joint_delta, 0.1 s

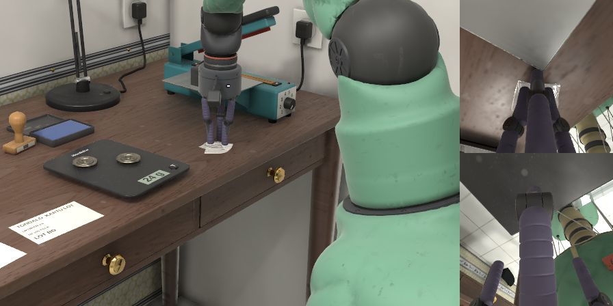R joints -32 28 23 101 -26 42 54, 414 60 924, 0 0 -100, 0 -100 0, 102. L joints 55 42 11 67 -16 44 14, 387 685 774, 0 0 -100, 86 -51 0, 19. Torso joints 206. Camera -733 -181 1328, 74 55 -38, 61 -79 3

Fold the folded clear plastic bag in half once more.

R500501500499500501500500 L500496501503500501501499
